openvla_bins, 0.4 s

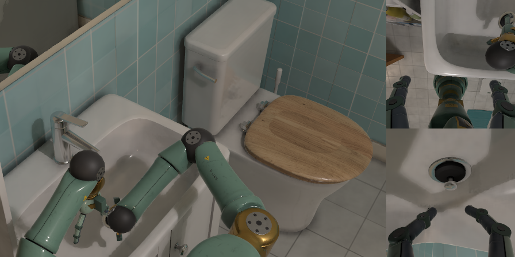R -204 213 1607, -21 0 98, -97 11 -21, 31, tips 0 -21 96, 0 21 97. L -213 201 1284, -7 74 67, 53 -55 65, 83, tips 0 50 96, 0 -49 97. Camera 2021, 7 -73 -68

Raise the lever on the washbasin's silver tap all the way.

128 127 127 128 128 128 93 128 128 128 128 128 128 128 128 128 128 128 128 255 128 128 128 128 128 128
